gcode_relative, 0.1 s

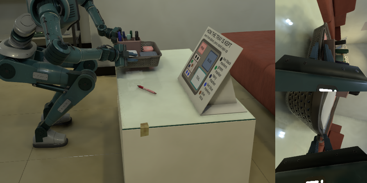R 445 -162 502, 79 53 -31, 0 50 87, 18. L 443 182 503, 80 -51 -30, 0 -50 87, 18. Base. Camera 328 -1795 988, 7 92 -38, 100 -9 -4

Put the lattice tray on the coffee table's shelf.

T1 G91 G1 X-0.9 Y0.3 Z-0.3 A0.0 B0.0 C0.0 S0.0
T2 G91 G1 X-0.5 Y0.2 Z0.2 A0.0 B0.0 C0.0 S0.0
